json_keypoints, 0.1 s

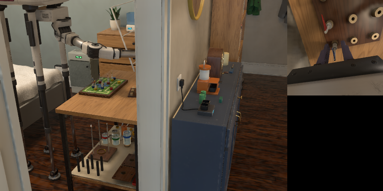R 876 33 17, 0 0 -100, -97 -24 0, 33. Base. Camera 1566 -1974 820, -32 87 -38, 94 34 -1
{"arm": {"points": [876.1, 33.1, 137.4, 901.6, 39.7, 17.4, 850.3, 26.8, 17.4]}, "base": [0.0, 0.0, 0.000]}

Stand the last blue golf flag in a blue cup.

{"arm": {"points": [875.9, 33.2, 137.4, 899.6, 39.2, 17.4, 852.2, 27.4, 17.4]}}
